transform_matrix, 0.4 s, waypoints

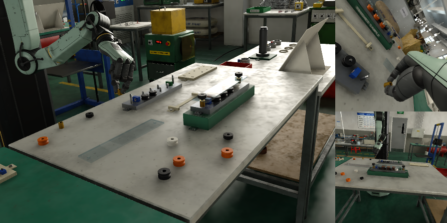R 490 78 90, 9 -33 -94, 100 3 9, 1, tips 19 42 148, 22 71 149, 8 54 76, -14 51 68. Base. Camera 1359 -638 435, -63 69 -37, 75 65 -6
matrix: -0.001 0.996 0.090 0.490 0.944 0.031 -0.329 0.078 -0.330 0.085 -0.940 0.090; gripper: 0.001; thumb: 0.019 0.042 0.148; index: 0.022 0.071 0.149; middle: 0.008 0.054 0.076; ring: -0.014 0.051 0.068
base: 0.000 0.000 0.000

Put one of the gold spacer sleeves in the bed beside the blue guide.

matrix: -0.030 0.996 0.079 0.485 0.953 0.053 -0.297 0.131 -0.300 0.067 -0.952 0.092; gripper: 0.000; thumb: 0.024 0.061 0.142; index: 0.025 0.054 0.143; middle: 0.008 0.053 0.076
base: -0.001 0.000 0.000
